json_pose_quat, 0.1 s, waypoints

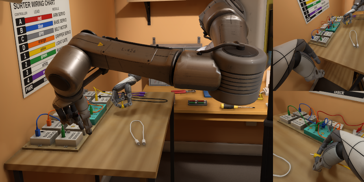R 561 51 43, -27 36 -89, 81 59 -1, 0, tips 18 40 122, 19 62 123, 7 48 68, -11 45 61. L 299 604 203, -11 -32 -94, -94 34 0, 10, tips 15 -32 134, 16 -70 135, 7 -47 80, -11 -43 71. Base. Camera -271 1233 545, 52 -81 -28, -85 -53 -4
{"right": {"position": [0.561, 0.051, 0.043], "rotation": [0.210, -0.441, -0.867, -0.102], "gripper": 0.000, "thumb": [0.018, 0.040, 0.122], "index": [0.019, 0.062, 0.123], "middle": [0.007, 0.048, 0.068], "ring": [-0.011, 0.045, 0.061]}, "left": {"position": [0.299, 0.604, 0.203], "rotation": [0.141, 0.565, -0.807, 0.100], "gripper": 0.010, "thumb": [0.015, -0.032, 0.134], "index": [0.016, -0.070, 0.135], "middle": [0.007, -0.047, 0.080], "ring": [-0.011, -0.043, 0.071]}, "base": [0.000, 0.000, 0.000]}

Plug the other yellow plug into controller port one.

{"right": {"position": [0.565, 0.063, 0.079], "rotation": [0.091, -0.380, -0.920, -0.039], "gripper": 0.001, "thumb": [0.019, 0.053, 0.116], "index": [0.021, 0.049, 0.116], "middle": [0.007, 0.047, 0.069], "ring": [-0.011, 0.045, 0.060]}, "left": {"rotation": [0.139, 0.564, -0.808, 0.098], "gripper": 0.011, "thumb": [0.016, -0.032, 0.134], "ring": [-0.011, -0.044, 0.072]}, "base": [0.000, 0.001, -0.001]}
